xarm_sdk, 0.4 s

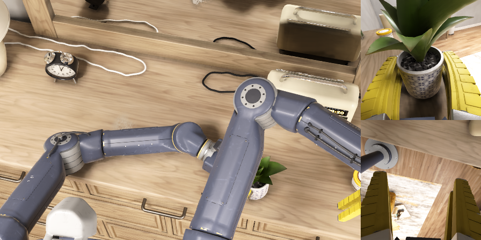R 267 -635 221, 0 0 -100, 0 -100 0, 110. L 409 -372 50, -44 -89 -14, -90 44 1, 76. Camera -275 -292 1593, 49 9 -87, 11 -99 -4
right.set_servo_cartesian([267.2, -634.6, 221.3, 180.0, 0.0, 0.0])
right.set_gripper_position(849)
left.set_servo_cartesian([408.5, -372.0, 50.1, 175.3, -82.2, -111.5])
left.set_gripper_position(582)

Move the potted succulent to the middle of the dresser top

right.set_servo_cartesian([267.2, -634.6, 221.4, 180.0, 0.0, 0.0])
right.set_gripper_position(850)
left.set_servo_cartesian([408.4, -372.1, 81.9, 174.6, -82.3, -110.8])
left.set_gripper_position(489)
